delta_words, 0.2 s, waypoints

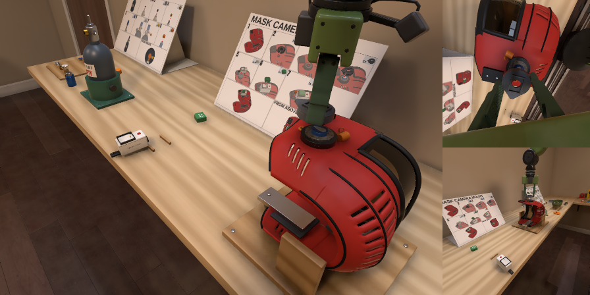R 138 207 376, -1 100 1, -32 0 -95, 51. Camera 462, 0 59 81, 100 -1 0

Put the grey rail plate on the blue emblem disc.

R right 8 down 12 near 10 tipaway 0 close 10
